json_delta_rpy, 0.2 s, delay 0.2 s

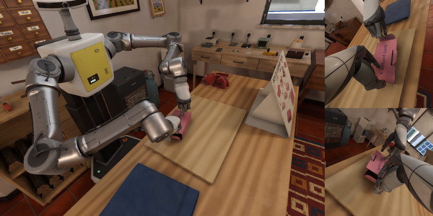R 623 -134 63, 0 17 -98, -2 98 17, 0, tips 19 42 119, 19 66 124, 7 47 80, -11 43 72. L 609 32 76, -6 8 -99, -58 81 10, 25, tips 14 -21 134, 16 -79 135, 6 -47 80, -11 -44 72. Base. Camera 824 -561 581, -38 70 -61, 90 42 -8

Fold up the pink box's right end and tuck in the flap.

{"right": {"position": {"x": -0.4, "y": -24.7, "z": 1.9}, "grip": 0.02, "thumb": {"thumb_x": -1.4, "thumb_y": -9.8, "thumb_z": 3.3}}, "left": {"position": {"x": -0.3, "y": -0.3, "z": 0.2}, "grip": 0.34}}
